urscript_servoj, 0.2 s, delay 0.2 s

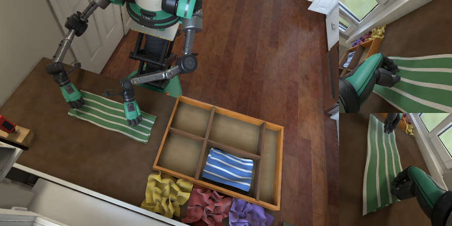R joints 55 36 -37 73 74 -69 -44, 616 -215 765, 0 -1 -100, 54 84 -1, 8, tips 15 36 124, 21 58 125, 4 58 125, -12 59 121, -28 61 109. L joints 66 17 -64 76 18 -91 84, 628 85 763, 0 -1 -100, -82 -57 1, 8, tips 15 -36 124, 21 -58 125, 4 -59 126, -12 -59 122, -28 -61 109. Torso joints 191. Base. Camera 1046 360 1764, -47 -8 -88, -30 95 7
servoj([0.9552, 0.6369, -0.6408, 1.2749, 1.2870, -1.2046, -0.7592]) # right
rq_move(235) # right
set_thumb([0.015, 0.036, 0.124]) # right
set_index([0.021, 0.058, 0.125]) # right
set_middle([0.004, 0.058, 0.125]) # right
set_ring([-0.012, 0.059, 0.121]) # right
set_little([-0.028, 0.061, 0.109]) # right
servoj([1.1550, 0.2885, -1.1191, 1.3347, 0.3122, -1.5840, 1.4656]) # left
rq_move(234) # left
set_thumb([0.015, -0.036, 0.124]) # left
set_index([0.021, -0.058, 0.125]) # left
set_middle([0.004, -0.059, 0.126]) # left
set_ring([-0.012, -0.059, 0.122]) # left
set_little([-0.028, -0.061, 0.109]) # left
set_torso([0.191])
set_base([0.000, 0.000, 0.0000])

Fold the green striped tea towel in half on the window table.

servoj([0.9330, 0.6259, -0.6450, 1.2603, 1.2797, -1.1759, -0.7724]) # right
set_thumb([0.015, 0.035, 0.124]) # right
set_middle([0.004, 0.057, 0.125]) # right
servoj([1.1376, 0.2670, -1.1305, 1.3038, 0.2936, -1.5611, 1.4798]) # left
set_thumb([0.015, -0.035, 0.125]) # left
set_index([0.021, -0.058, 0.126]) # left
set_middle([0.004, -0.058, 0.126]) # left
set_base([0.000, 0.000, -0.0002])
